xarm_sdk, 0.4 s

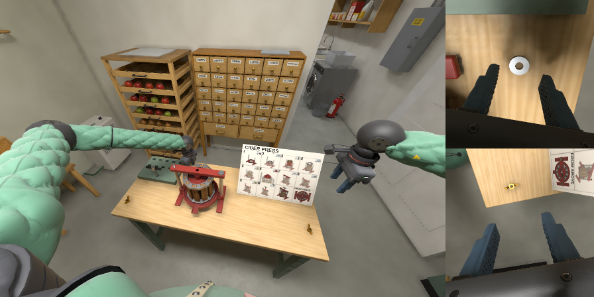R 524 -338 352, 0 0 -100, 100 0 0, 50. L 747 332 49, 0 0 -100, 97 -25 0, 47. Camera 146 14 800, 73 13 -67, 17 -99 0
right.set_servo_cartesian([523.7, -337.9, 352.0, 179.9, -0.1, 90.2])
right.set_gripper_position(385)
left.set_servo_cartesian([747.5, 332.4, 48.5, -179.8, 0.2, 75.7])
left.set_gripper_position(364)

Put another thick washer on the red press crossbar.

right.set_servo_cartesian([523.0, -338.2, 352.1, 179.9, -0.1, 90.1])
left.set_servo_cartesian([747.0, 332.5, 36.6, -179.9, 0.2, 75.7])
